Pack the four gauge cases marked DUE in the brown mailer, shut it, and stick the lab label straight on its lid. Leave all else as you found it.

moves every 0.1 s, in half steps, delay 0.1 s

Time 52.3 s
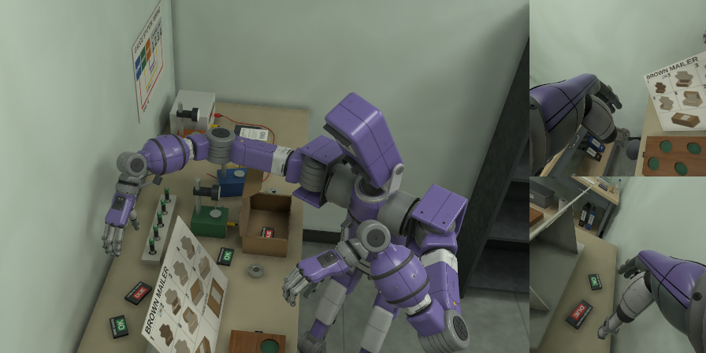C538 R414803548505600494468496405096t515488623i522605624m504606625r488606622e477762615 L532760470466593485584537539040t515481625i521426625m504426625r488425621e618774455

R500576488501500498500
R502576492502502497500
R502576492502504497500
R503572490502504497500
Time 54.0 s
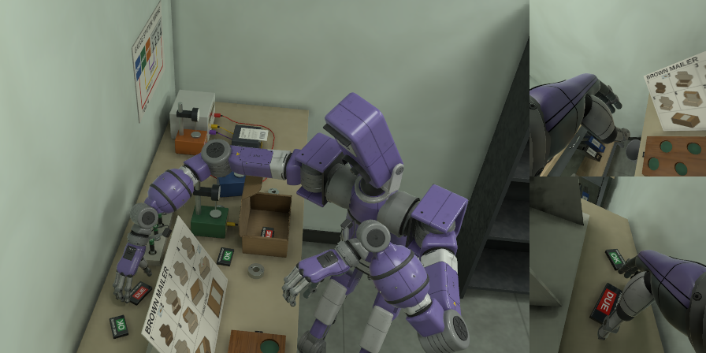C538 R420844542509599495454500411096t515488623i522605624m504606625r488607622e477771613 L532760470466593485584537539040t515481625i521426625m504426625r488425621e618773455

R505528498
R502524501
R499514502
hold
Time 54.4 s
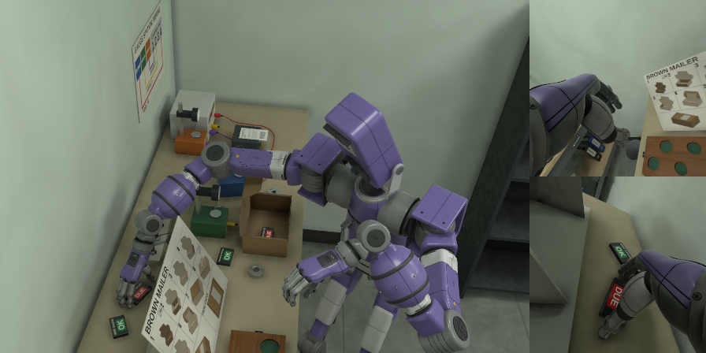C538 R421851542509599494451500413096t515488623i522605624m504606625r488607622e477773612 L532760470466593485584537539040t515481625i521426625m504426625r488425621e618774455

hold
Rt500505501i499489501m500493500r500494500
Rt500511501i499484501m500487500r500488500
Rt500511501i500484501m500487501
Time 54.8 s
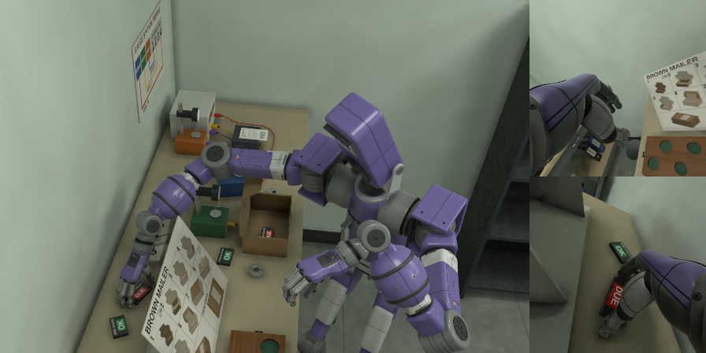C538 R421852542509599494451499413095t515491624i521599625m504604625r488603622e477774612 L533760470466593485584537539040t515481625i521426625m504426625r488425621e618774455

Rt500513500i500493501m500486501r500490499
Rt500503501m500498501r500490500
Rt500505501i500495500m500499500
Rt500509501i500490500r500499500
